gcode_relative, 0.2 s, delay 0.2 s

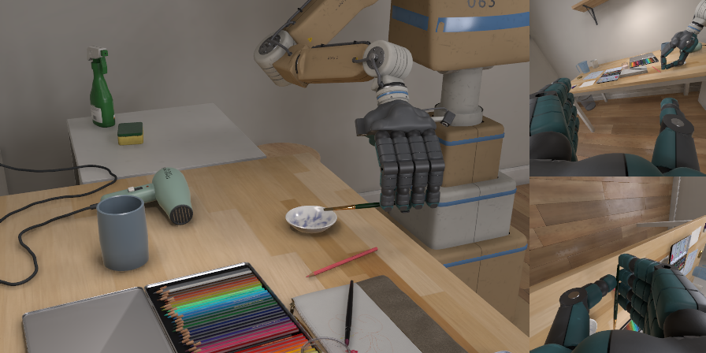R 480 -448 84, 57 -12 -81, 79 -17 59, 1, tips 0 -16 179, 43 11 183, 14 11 183, -14 11 183, -43 11 183. L 662 25 206, 25 -96 -15, -94 -20 -27, 156, tips 0 97 180, 43 -93 183, 14 -93 183, -14 -93 183, -43 -93 183. Camera 1415 -1050 588, -87 30 -39, 34 94 -1

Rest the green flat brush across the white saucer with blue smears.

T1 G91 G1 X-17.1 Y-22.9 Z-2.0 A0.3 B1.4 C-8.0 S0.2
